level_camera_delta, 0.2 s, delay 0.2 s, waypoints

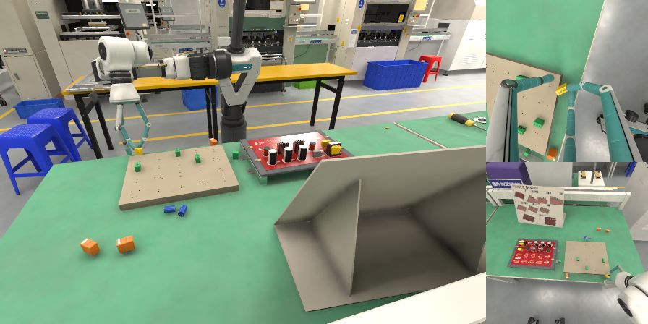R -352 384 705, 6 97 -24, 5 24 97, 23, tips 0 -38 199, 1 4 194, 0 12 196. Base. Camera 398, 0 53 85, 100 0 0

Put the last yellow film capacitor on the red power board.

R508495492499500499510t500500500i477490488m508483494 B500500500
